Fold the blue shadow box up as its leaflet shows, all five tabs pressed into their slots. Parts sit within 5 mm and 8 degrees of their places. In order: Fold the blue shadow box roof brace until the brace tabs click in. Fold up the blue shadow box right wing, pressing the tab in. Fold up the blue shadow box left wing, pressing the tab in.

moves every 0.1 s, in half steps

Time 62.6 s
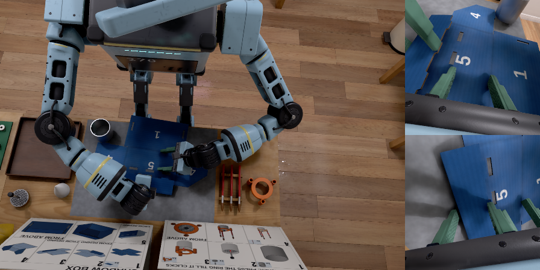C569 R477794313506592539512460591054e416723338 L488795337423563509512500599060e597753371

L504488511
L500478518499502498540
L502476535492500500532
L502480554485500501500
L501488568
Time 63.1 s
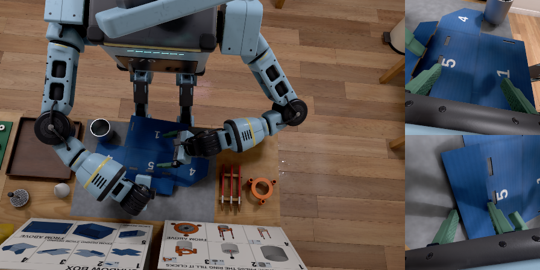C569 R477794313506592539512460591054e416723338 L489790347424564506513507599110e600751373

L497494575
L494500577
L494504570
L495512556
L497518540
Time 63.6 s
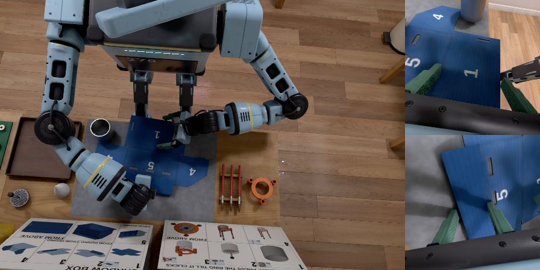C569 R477794313506592539512460591054e416723338 L487791364424564506513507599110e603754382

L497520522
L498520510
L498518501
L497516497
L495508495
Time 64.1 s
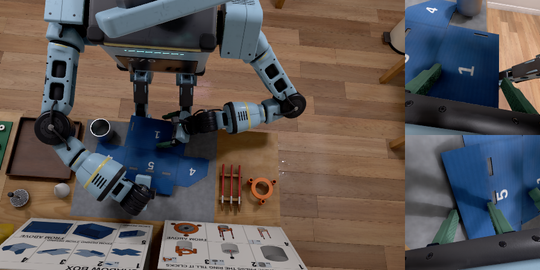C569 R477794313506592539512460591054e416723338 L487796366424564506513507599110e603756384

L496502493500498500500
L492500492500496500500
L489502493500494500500
L487502493498492500500
L487500495500492500500
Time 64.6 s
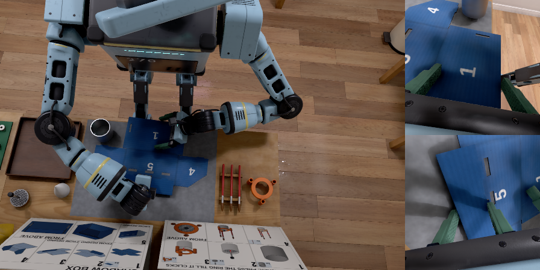C569 R477794313506592539512461591054e416723338 L484796364423564502509507599110e601758384

hold
hold
hold
R500500500502496500495 L500504500e503496495
R500500498504490501491 L502506500498502500500
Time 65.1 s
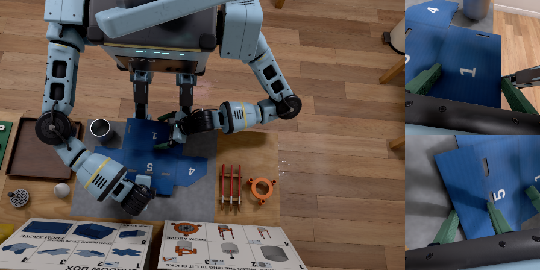C569 R477794313504591540510460591047e416723338 L483796365423564502508506599110e600759384

R500500498508492500500 L502508500
R501500502513498499500 L502508500500502500500
R501498504515500497500
R503496507517500498497
R502494509515500499500
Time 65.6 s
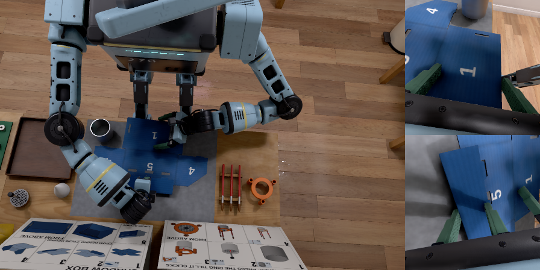C569 R477793313505586551508449586044e422725338 L483796365423563502509508599110e600758384

R502496511513500499500
R501498513 L500506498
R503498515504500501497 L500506498
R503498515500500500500
R501500515498500500500
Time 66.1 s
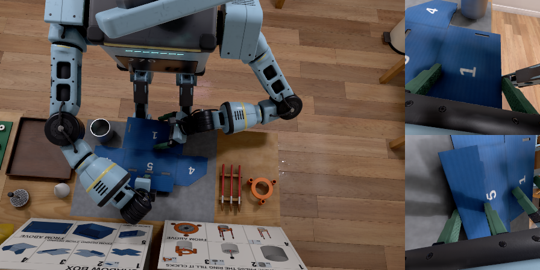C569 R477791315505585553507447584042e422725338 L483796365423563502509508599110e600758384

hold
R500502508
hold
hold
R502504509494500501500
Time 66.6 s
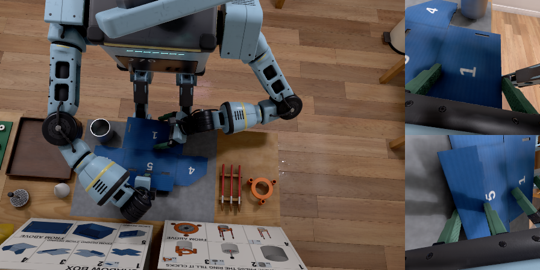C569 R477791316505585552508448585042e420725338 L483796365423564502509508599110e600758384

R505504514485500503497
R505502515481500502500
R503502515479498501500e467482499
R501504513477500501500e470482497
R502506511477500501497
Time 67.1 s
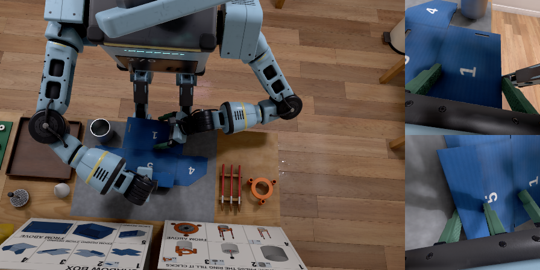C569 R477792318503594534508465594038e412721338 L483796365423564502509508599110e600758384

R502508509477500501500
R503506507479500501500
R501508506481500502500
R501508506481500502500
hold
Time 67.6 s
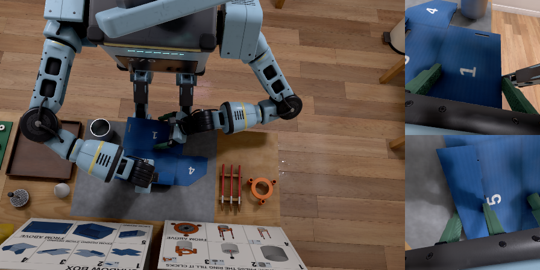C569 R478793320501599516508484598038e408718338 L483796365423564502509508599110e600758384

R501506506
R501506504
hold
R501504502500500500500
hold
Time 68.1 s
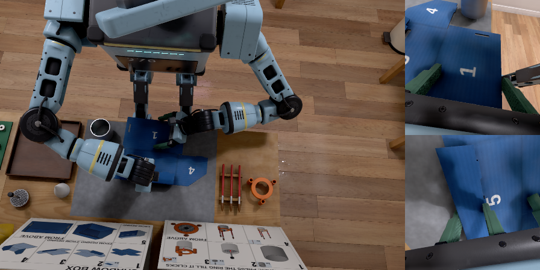C569 R478793320501599516509484598038e408718338 L483796365423564502509508599110e600758384

R500504502498500500495
R501506502494500501500
R501506502492500500500
R501508504492500500500
R501508504490500500500
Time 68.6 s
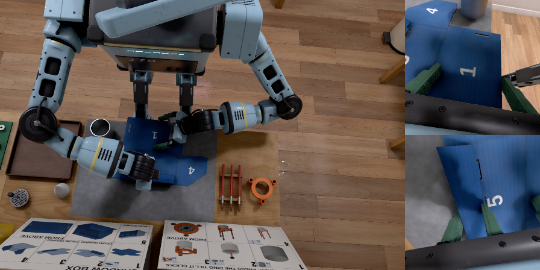C569 R478794320501600509509491599034e407718338 L483796365423564502509508599110e600758384

R501508504489500502500
R501508504489500502500
R501506504492500500500
R501506504494500499500
hold
